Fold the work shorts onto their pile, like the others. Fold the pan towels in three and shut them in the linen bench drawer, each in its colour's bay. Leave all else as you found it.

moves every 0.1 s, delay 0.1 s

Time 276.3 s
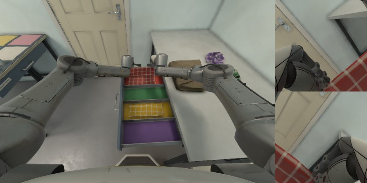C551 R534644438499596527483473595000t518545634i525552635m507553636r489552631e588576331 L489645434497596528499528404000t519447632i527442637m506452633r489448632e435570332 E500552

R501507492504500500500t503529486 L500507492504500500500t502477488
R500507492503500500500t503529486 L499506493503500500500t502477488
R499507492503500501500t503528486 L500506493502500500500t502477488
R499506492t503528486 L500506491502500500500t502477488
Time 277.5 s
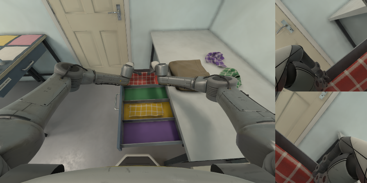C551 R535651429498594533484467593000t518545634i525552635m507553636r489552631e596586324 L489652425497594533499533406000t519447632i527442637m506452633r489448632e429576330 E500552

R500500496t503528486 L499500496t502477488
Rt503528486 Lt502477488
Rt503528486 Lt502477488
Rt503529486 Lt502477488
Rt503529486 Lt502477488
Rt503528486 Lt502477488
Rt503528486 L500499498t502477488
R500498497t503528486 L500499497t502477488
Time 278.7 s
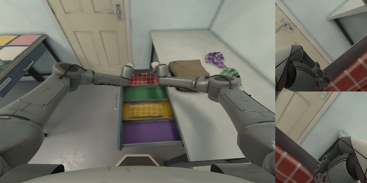C551 R535652426498595532483468593000t518545634i525552635m507553636r489552631e598585324 L490652422497595532499532405000t519447632i527442637m506452633r489448632e427576329 E500552

R501500491498500500500t503528486 L501501491498500499500t502477488
R500501491t503529486 L500501491t502477488
R500501491499500500500t503529486 L500501492499500500500t502477488
R500501491499500500500t503528486 L500501491499500500500t502477488
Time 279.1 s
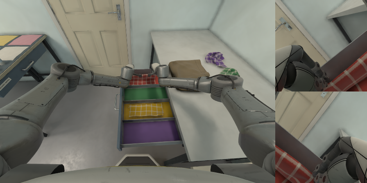C551 R535652423498595530484470594000t518545634i525552635m507553636r489552631e600584323 L490653419497595530499530405000t519447632i527442637m506452633r489448632e426576329 E500552

R500502492498500500500t503528486 L500501491498501500500t502477488e500497501
R500503492t503528486 L500501492t502477488
R500502493498500500500t503529486 L500501493498500500500t502477488
R500502492498500500500t503529486 L500502492t502477488
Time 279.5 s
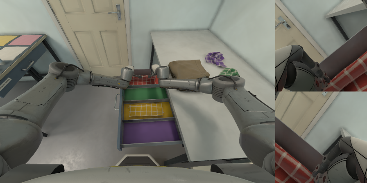C551 R536653420498596528484472595000t518545634i525552635m507553636r489552631e601585323 L490654416498596529499528404000t519447632i527442637m506452633r489448632e425575329 E500552

R500501492497500500500t503528486 L500502493497500500500t502477488
R500503492497500500500t503528486 L500504493496500500500t502477488
R500503494497500500500t503528486 L500505493496500500500t502477488
R500505494496500499500t503529486 L500505493497500500500t502477488
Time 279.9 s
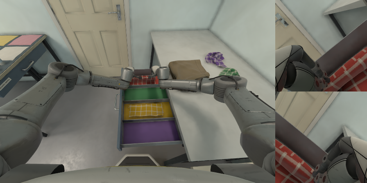C551 R536655417498597524484475596000t518545634i525552635m507553636r489552631e602584322 L490656413498597524499524403000t519447632i527442637m506452633r489448632e424575329 E500552

R499505495496500499500t503529486 L500505494497500500500t502477488
R499505495496500500500t503528486 L499505495496500499500t502477488
R500505496496500500500t503528486 L499505496495500499500t502477488
R500505496495500500500t503528486 L499505497495500500500t502477488
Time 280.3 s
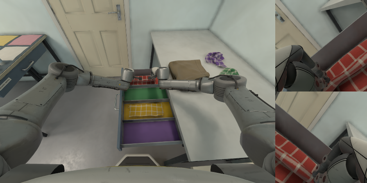C551 R536658415498598519484481597000t518545634i525552635m507553636r489552631e602583323 L491658411498598519499519402000t519447632i527442637m506452633r489448632e424576329 E500552

R499506497494500499500t503528486 L500505497495500500500t502477488
R499506498495500499500t503528486 L500505497495500500500t502477488
R499504498496500500500t503528486 L500504498496500500500t502477488
R500502498497500500500t503528486e494495505 L500502499497500500500t502477488
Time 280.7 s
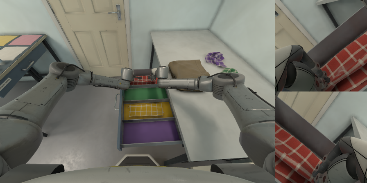C551 R536661414499599511483489598000t518545634i525552635m507553636r489552631e600582324 L491661410499599512499512401000t519447632i527442637m506452633r489448632e426575329 E500552

Rt503528486 L500500500t502477488
Rt503528486 Lt502477488
R500499499t503528486 L500499499t502477488
Rt503528486 Lt502477488
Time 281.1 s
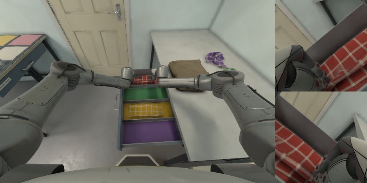C551 R536661414499600509483491598000t518545634i525552635m507553636r489552631e599580325 L491662410499600509499509400000t519447632i527442637m506452633r489448632e426575330 E500552

Rt503528486 Lt502477488
Rt503528486 Lt502477488
Rt503528486 Lt502477488
Rt503528486 Lt502477488
Rt503528486 Lt502477488
Rt503528486 Lt502477488
Rt503528486 Lt502477488
Rt503528486 Lt502477488
Rt503528486 Lt502477488
Rt503528486 Lt502477488
Rt503528486 Lt502477488
Rt503528486 Lt502477488
Rt503528486 Lt502477488
Rt503528486 Lt502477488i494520492
Rt502524489i497487494m498493495r500502500 Lt501482490i494519492m500501499r500498500
Rt500507496i499499498m499504498r500509501 Lt499499497i497506496m500492501r500492500
Rt498489501i499513501m499510499r500517501 Lt497516502i500493499m501478505r500480502
Rt497482502i496513500m501520503r500513500 Lt497519502i501489499m501481504r500487500
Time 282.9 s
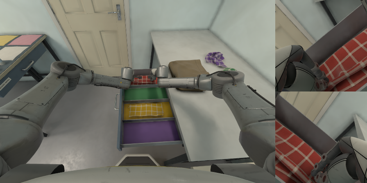C551 R536661414499600509483491598000t518548632i528555635m506554633r488557632e599580325 L491662410499600509499509400000t519448631i524440637m506450632r489443632e427575330 E500552

Ri499513500m500514501r500508499 Lt496525504i500487499m500488502r500492499
Ri500509500m500507500r500505500 Lt498513501i500493499m500494499r500496499
Rr500504500 Lt499504500
Lt500499500i500501500m500497500
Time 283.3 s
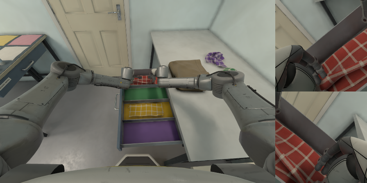C551 R536661414499600509483491598023t515531634i525569635m506570635r488569631e599580325 L491662410499600509499509400025t515471634i525428635m506431635r489430632e427575330 E500552

hold
hold
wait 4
R500498497 L499498497e502497501
R500497494 L499495494
